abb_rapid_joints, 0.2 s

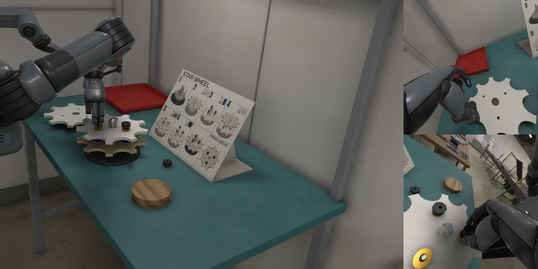R joints 115 29 -109 84 -53 103 5, 422 -12 1004, -1 -1 -100, -52 -85 1, 24, tips 16 27 123, 25 68 125, 6 67 124, -14 43 56. L joints 109 123 -105 124 -94 56 -137, 467 336 1065, 4 -13 -99, -97 -25 -1, 21, tips 17 -21 107, 26 -72 109, 6 -44 75, -13 -40 67. Torso joints 636. Base. Camera -220 -1127 1539, 66 63 -41, 72 -69 9
T_ROB_R: MoveAbsJ [114.5,29.4,-108.5,84.1,-53.3,102.5,4.6], vmax, fine, tool0;
T_ROB_R: g_MoveTo 24.2;
T_ROB_R: Set_thumb [15.8,26.7,122.8];
T_ROB_R: Set_index [25.4,67.8,124.8];
T_ROB_R: Set_middle [5.6,67.0,124.2];
T_ROB_R: Set_ring [-13.6,42.9,56.3];
T_ROB_L: MoveAbsJ [109.3,123.1,-105.2,124.5,-93.9,55.6,-137.4], vmax, fine, tool0;
T_ROB_L: g_MoveTo 20.8;
T_ROB_L: Set_thumb [17.3,-20.6,107.5];
T_ROB_L: Set_index [26.2,-71.8,109.0];
T_ROB_L: Set_middle [5.6,-44.2,75.1];
T_ROB_L: Set_ring [-13.1,-40.2,66.9];
Set_torso [635.6];
Set_base [0.0,0.0,0.0];

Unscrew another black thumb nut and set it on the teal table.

T_ROB_R: MoveAbsJ [115.4,30.0,-108.0,83.8,-53.1,103.8,4.0], vmax, fine, tool0;
T_ROB_R: g_MoveTo 9.5;
T_ROB_R: Set_thumb [19.7,49.9,114.9];
T_ROB_R: Set_index [24.6,54.2,121.4];
T_ROB_R: Set_middle [5.6,54.9,119.9];
T_ROB_R: Set_ring [-13.5,42.9,56.2];
T_ROB_L: MoveAbsJ [109.3,123.1,-105.2,124.5,-94.0,55.6,-137.4], vmax, fine, tool0;
T_ROB_L: g_MoveTo 20.6;
T_ROB_L: Set_thumb [17.2,-21.4,107.4];
T_ROB_L: Set_index [26.1,-71.9,109.0];
T_ROB_L: Set_middle [5.6,-44.1,74.4];
T_ROB_L: Set_ring [-12.9,-40.2,66.7];
